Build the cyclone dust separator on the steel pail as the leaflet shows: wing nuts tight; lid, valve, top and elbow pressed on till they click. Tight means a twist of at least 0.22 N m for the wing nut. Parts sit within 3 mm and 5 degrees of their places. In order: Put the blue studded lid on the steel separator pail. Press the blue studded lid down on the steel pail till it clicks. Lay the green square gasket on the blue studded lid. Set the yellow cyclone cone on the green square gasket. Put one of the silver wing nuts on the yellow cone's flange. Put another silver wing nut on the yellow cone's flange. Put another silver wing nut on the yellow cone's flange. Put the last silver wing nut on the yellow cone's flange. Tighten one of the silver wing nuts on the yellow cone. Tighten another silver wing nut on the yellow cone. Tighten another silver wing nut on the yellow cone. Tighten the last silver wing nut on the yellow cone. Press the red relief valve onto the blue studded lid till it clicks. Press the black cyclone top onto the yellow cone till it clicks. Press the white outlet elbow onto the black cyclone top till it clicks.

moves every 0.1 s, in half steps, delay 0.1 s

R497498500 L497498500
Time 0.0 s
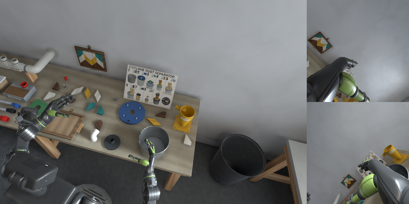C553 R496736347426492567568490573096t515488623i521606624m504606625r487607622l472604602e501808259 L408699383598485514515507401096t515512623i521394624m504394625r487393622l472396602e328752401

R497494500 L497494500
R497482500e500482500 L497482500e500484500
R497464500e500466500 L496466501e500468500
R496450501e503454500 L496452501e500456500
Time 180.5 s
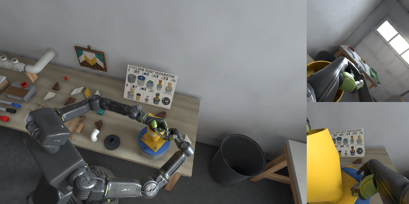C553 R538785394435572524534500594027t514516624i515574625m506544574r490540566l479540559e511767307 L529736367540510409408501460005t515468625i516439626m507457574r489460566l475462559e421754431

R497502522t503503500 Lr501499501
R501502524t503504500
R504502525
R506500521t502505500
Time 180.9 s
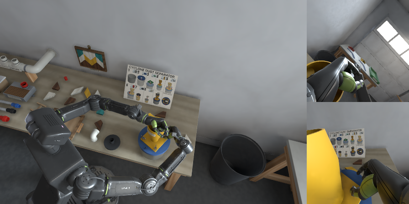C553 R537785398435572524534500594028t516516625i515574625m506544574r490540566l479540559e511767310 L529736367540509409408500460005t515468625i516439626m507457574r490460566l475462560e421754431

R509500518t501506500
R512500516t500507500 Ll501500501
R513500513t500507499
R514502512t499507499
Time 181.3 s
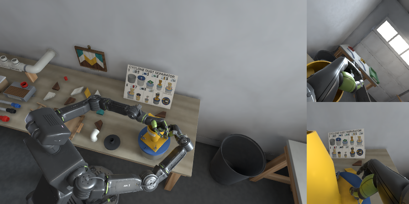C553 R539785401435572524534500594027t517517625i515574625m506544574r490540566l479540559e511765315 L529736367540509409408500460005t515468625i516439626m507457574r490460566l475462560e421754431

R516504508t498507499
R518504504t497505499
R518502501t496504499
R519504498t495503499
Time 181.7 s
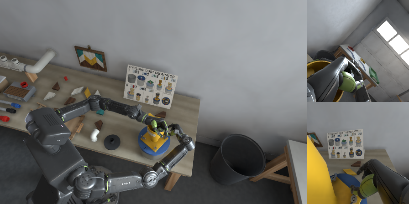C553 R542785402435572524534500594022t519522624i515574625m506544574r490540566l479540559e511763319 L529736367539509409408500460005t515468625i516439626m507457574r490460566l476462560e421754431

R516504495t494502500
R514504492t493500500
R514504489t493499500
R513504484t493497500 Lr501500500
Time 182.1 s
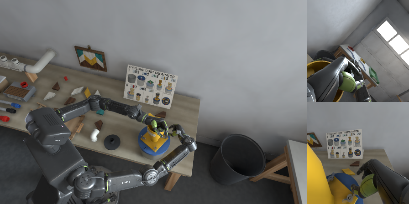C553 R544785401435572524535500594019t517525624i515574625m506544574r490540566l479540559e511760321 L529736367539509409408500460005t515468625i516439626m507457574r490460566l476462560e421754431

R511502481t495495500
R507500477t498494501
R502500473t500492501
R499500476t501492501
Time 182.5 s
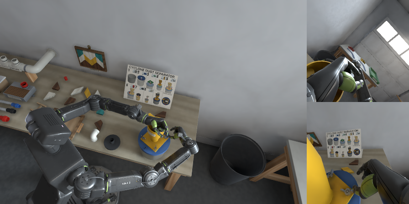C553 R546785396435572524534500594020t511524624i515574625m506544574r490540566l479540559e511760319 L529736367540509409408500460005t515468625i516439626m507457574r490460566l476462560e421754431

R496500482t501492501
R493498491t502493501
R491500495
R493500498t503495500
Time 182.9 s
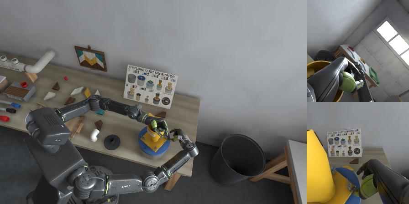C553 R545785393435572524535500594024t512519624i515574625m506544574r490540566l479540559e512763313 L529736367540509409408500460005t515468625i516439626m507457574r490460566l476462560e421754431

R496500501t503496500
Rt503499500
Ll500499500
Rt503501500
hold
R498500501t503501500
R491500502t503502500
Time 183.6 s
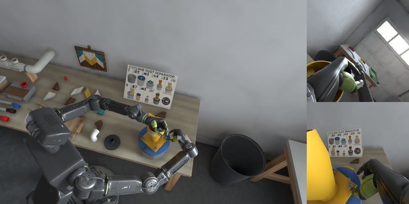C553 R544785392435572524534500594027t514517624i515574625m506544574r490540566l479540559e512764312 L529736367540509409408500460005t515468625i516439626m507457574r490460566l476462559e421754431

R484500502t504502500
R480500503 Ll500500501
R481502505
R485500510t504501500 Lr500500501
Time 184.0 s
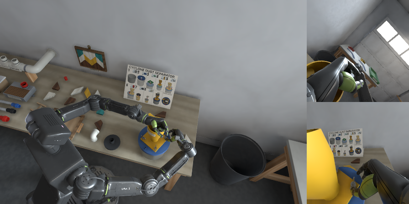C553 R541785392435572524534500594025t514519624i515574625m506544574r490540566l479540559e511766309 L529736367540509409408500460005t515468625i516439626m507457574r490460566l475462559e421754431

R487500513 Ll500499501
R488502514
R491502517t503501501
R493502521
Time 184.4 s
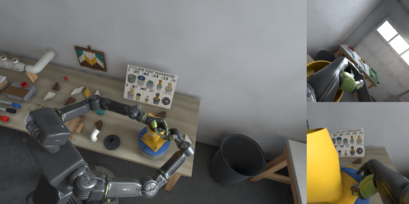C553 R538785394435572524534500594025t515519624i515574625m506544574r490540566l479540559e511767308 L529736367540509409408500460005t515468625i516439626m507457574r490460566l475462560e421754431

R497502522t502503500 Lr501499500
R500502523 Ll501500502
R505502522
R509502521t501505500
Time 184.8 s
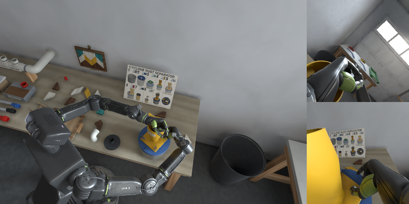C553 R537785397435572524534500594027t516517625i515574625m506544574r490540566l479540559e511767311 L529736367539509409408500460005t515468625i516439626m507457574r490460566l475462560e421754431

R509500518
R511500514t499506499
R513502513 Ll500499500
R515502509t498506499
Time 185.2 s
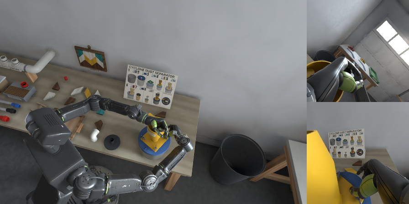C553 R539785401435572524534500594026t518518625i515574625m506544574r490540566l479540559e510766315 L529736367539509409408500461005t515468625i516439626m507457574r490460566l476462561e421754431

R515502506t497505499
R517504505t496504499 Lr501500500
R517504502t495503499
R517504499
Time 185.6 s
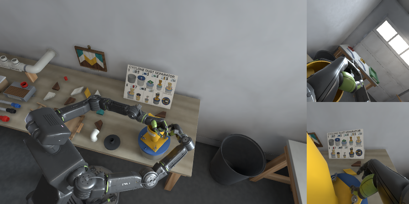C553 R541785402435572524534500594022t518521624i515574625m506544574r490540566l479540559e510763319 L529736367539509409408501461005t515468625i516439626m507457574r490460566l476462560e421754431

R516504495t494501500
R515504493
R513504490t494499500
R510504487t494498500
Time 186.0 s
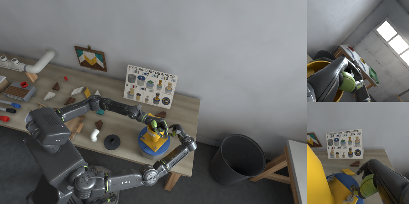C553 R544785401435572524535500594020t516524624i515574625m506544574r490540566l479540559e511761321 L529736367539509409408500461005t515468625i516439626m507457574r490460566l476462560e421754431

R508502481t495496500
R507502477t497494500
R505500473t499493501
R501500476t500493501
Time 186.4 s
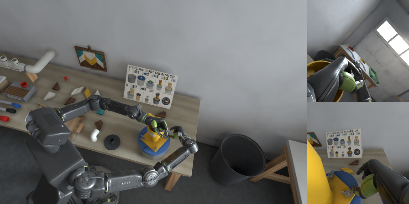C553 R546785397435572524535500594020t511524623i515574625m506544574r490540566l479540559e511761319 L529736367540509409408500460005t515468625i516439626m507457574r490460566l476462560e421754431

R498498481t501493501
R493498488t501492501e502506473 Lr500501500
R487498493t503492501
R483498495t504491501
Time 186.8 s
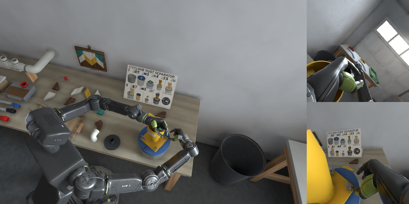C553 R545785393435572524535500594021t511523624i515574625m506544574r490540566l479540559e512763314 L529736367540509409408500460005t515468625i516439626m507457574r490460566l476462560e421754431

R480498498 Lr500499500
R477500500t506489501
R475500504t508487502
R479502506t511485502 Lr501499501
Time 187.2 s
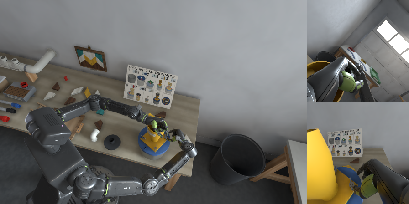C553 R543785392436573524535500594019t508525623i515574625m506544574r490540566l479540559e512765309 L530736367540512409409502460005t515468625i516439626m507457574r490460566l476462560e421753431

Rt514484503
Rt516483503
Rt518482502
Rt519481502
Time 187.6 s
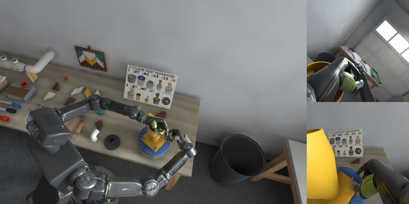C553 R542784392436573524535499594018t507525623i515574625m506544574r490540566l479540559e511765308 L530737367540513409409504460005t515468625i516439626m507457574r490460566l476462560e421753431

Rt521480502
Rt522479502
R482502506t524478501
R481502508t524479500
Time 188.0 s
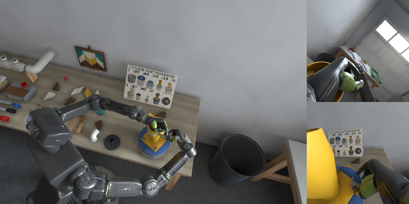C553 R542785392436573524534499594021t509523623i515574625m506544574r490540566l479540559e511765308 L530737367540513409409504460005t515468625i516439626m507457574r490460566l476462560e421753431

R481500508t525478500
R479500509t525478500
Rt526478500 Lr501500501
Rt526478500
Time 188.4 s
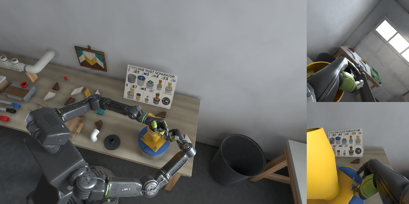C553 R542785392436573524534499594022t510522623i515574625m506544574r490540566l479540559e511766308 L530737367540513409409504460005t515468625i516439626m507457574r490460566l476462560e421753432

Rt527477500
Rt526477500
R482500509
R490500510t526477500
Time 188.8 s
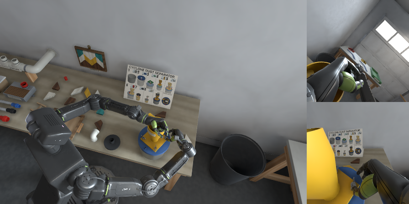C553 R542785392436573524534499594022t510521623i515574625m506544574r490540566l479540559e511766308 L529737366540513409409504460005t515468625i516439626m507457574r490460567l476462560e421753432

R499498508t525477500 Lr500499500
R505488506
R510476503t521484498
R516462482500510503500t496508500
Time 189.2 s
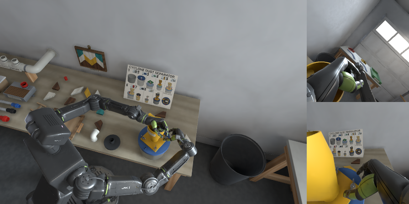C553 R543783393435572523534500594044t533500624i515574625m506544574r490540566l479540559e512764311 L530737367541512410409503459005t515468625i516439626m507457574r490460566l476462560e421753431

R510452461501516504500t486517501
R498462446502524503500t486517501 Lr501500500l501499500
R487480444504532505500t489511500
R476498453505536506500t493505500
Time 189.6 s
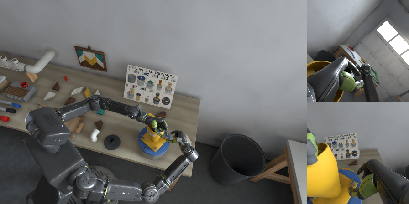C553 R544775384438571533547500588028t520516625i515574625m506544574r490540566l479540559e512764301 L529736367540509409408500460005t515468625i516439626m507457574r490460566l477461560e421754431

R470504465505536506500
R468508472504534505500e472498400
R466510473504534505500
R467510475505534506500
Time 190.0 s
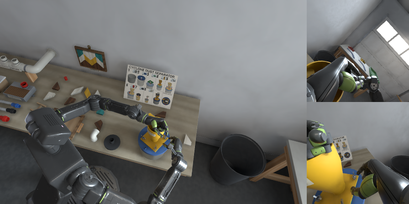C553 R538776377447568551569499572025t515519625i515574625m506544574r490540566l479540559e507767277 L529736367540509409408500460005t515468625i516439626m507457574r490460566l477461560e421754431

R471508477505532506500
R479506483502524503500 Ll500501500
R484506490501516502500
R492504496501508502500
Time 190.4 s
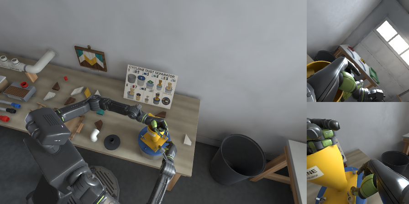C553 R532778372458565563583499556025t515519625i515574625m506544574r490540566l479540559e501761261 L529736367539509409408501460005t515468625i516439626m507457574r490460566l477462560e421754431

hold
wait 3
R501500504
hold
Ll500499499
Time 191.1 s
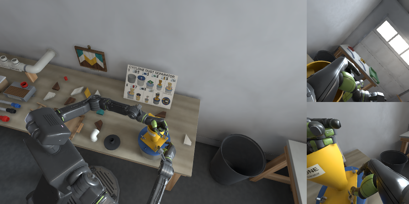C553 R532778372459564565584499554025t515519625i515574625m506544574r490540566l479540559e500759258 L529736367539509409408500460005t515468625i516439626m507457574r490460566l477462560e421754431

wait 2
R501516504
R501532504
R502534503 Ll500501500
R500526500 Lr500501500
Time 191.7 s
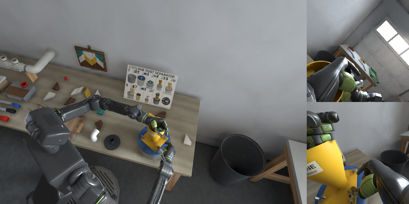C553 R531781372459564565584499554025t515519625i515574625m506544574r490540566l479540559e500761259 L529736367539509409408500460005t515468625i516439626m507457574r490460566l477461559e421754431

R495514491
R489506483
R486500486
R484500492 Lr501499500
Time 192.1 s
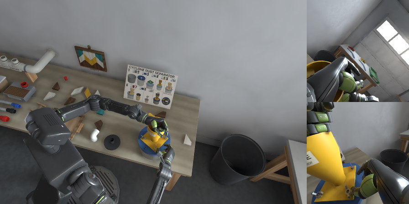C553 R530785370459564565584499554025t515519625i515574625m506544574r490540566l479540559e498759256 L529736367539510409408500461005t515468625i516439626m507457574r490461566l477462560e421754431

R487500500
R487500506
R485502510t501498500
R481502512t502497500
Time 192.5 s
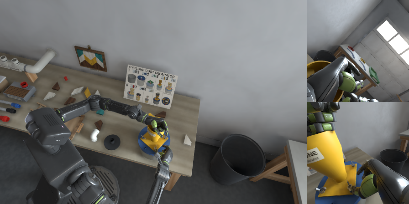C553 R528785368459564565584499554022t513522624i515574625m506544574r490540566l479540559e497756254 L529736367539510409408500461005t515468625i516439626m507457574r490460566l477462560e421754431

R481502518t502496500
R482502519t503495500
R488502520 Ll500499500
R493502521
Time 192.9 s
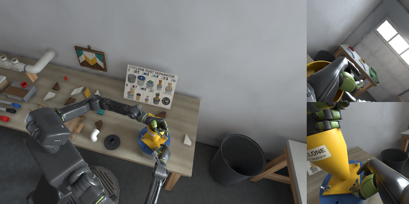C553 R524785371459564565584499554025t513519624i515574625m506544574r490540566l479540559e498757255 L529736367539510408408500461005t515468625i516439626m507457574r490460566l477462560e421754431

R499502521t503499501
R502502522
R505502522t503502501 Ll501500501
R509500521
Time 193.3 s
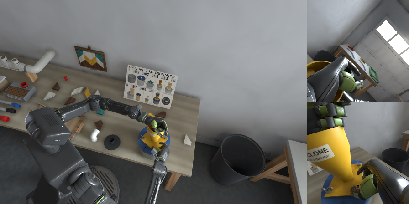C553 R523785374459564565584499554029t515515625i515574625m506544574r490540566l479540559e499761258 L529736367539510408408500461005t515468625i516439626m507457574r490460566l477461559e421754431

R515500519t503505500
R518500516
R519500511t501506499
R516500508t500507499
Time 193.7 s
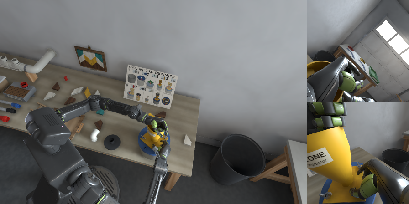C553 R525785378458564565584500554029t517515625i515574625m506544574r490540566l479540559e500765262 L529736367539510408408501461005t515468625i516439626m507457574r490460566l478462560e421754431

R517500505t499508499
R517500505t499508499
R517500502t499508499
R517502499t498509499 Ll499500500
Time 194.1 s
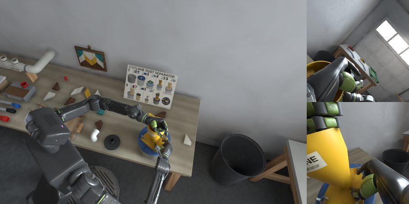C553 R528785378459564565584499554027t517516625i515574625m506544574r490540566l479540559e501766263 L529736367539510408408501461005t515468625i516439626m507457574r490460566l478462560e421754431

R518502494
R515502490t495505499
R514502486t495502499
R510504487t494500500
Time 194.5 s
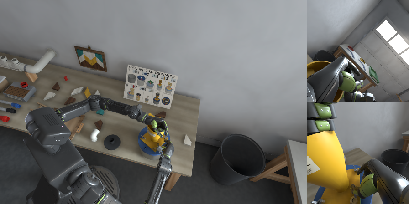C553 R531785377459564565584499554020t519524624i515574625m506544574r490540566l479540559e501766263 L529736367539510408408501461005t515468625i516439626m507457574r490460566l477462560e421754431

R503504488t495497500
R500500487t498496501
R496500485t500495501
R495500484t500493501 Lr501500499
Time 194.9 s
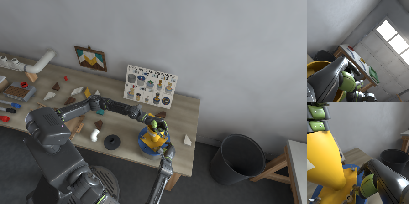C553 R532786374459564565584499554018t513525623i515574625m506544574r490540566l479540559e500764261 L529736367539510408408500461005t515468625i516439626m507457574r490460566l476462560e421754431

R488498479t501491501 Ll501499500
R483498478t501489501
R482500484t502488501
R483500495t503490501 Ll500500501
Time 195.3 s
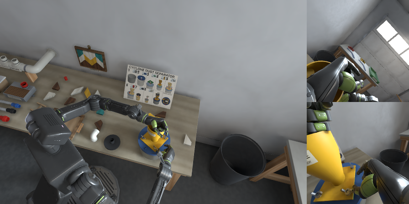C553 R530785369459564565584499554020t512524624i515574625m506544574r490540566l479540559e498759256 L529736367539509408408500461005t515468625i516439626m507457574r490460566l477461559e421754431

R486500501t502492501
R488500504t502494501 Lr501500500
R491500505
Lr500500501
